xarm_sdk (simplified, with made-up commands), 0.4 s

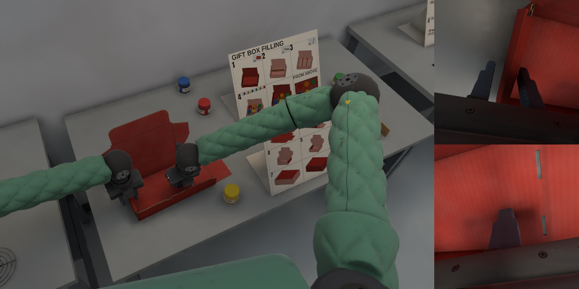R 687 -134 16, 17 17 -97, 21 -97 -14, 0. L 672 42 39, 0 0 -100, 18 -98 0, 34. Base. Camera 66 -16 1076, 56 -23 -80, -34 -94 4
right.set_servo_cartesian([686.8, -133.9, 16.3, -172.0, -11.7, 10.4])
right.set_gripper_position(0)
left.set_servo_cartesian([672.3, 42.5, 38.9, -180.0, 0.1, 10.1])
left.set_gripper_position(261)
base.move(0.0, 0.0, 0.0)

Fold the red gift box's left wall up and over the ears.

right.set_servo_cartesian([686.0, -133.8, 0.9, -171.9, -11.6, 10.3])
left.set_servo_cartesian([673.7, 40.7, 36.6, -180.0, 0.2, 10.1])
left.set_gripper_position(83)
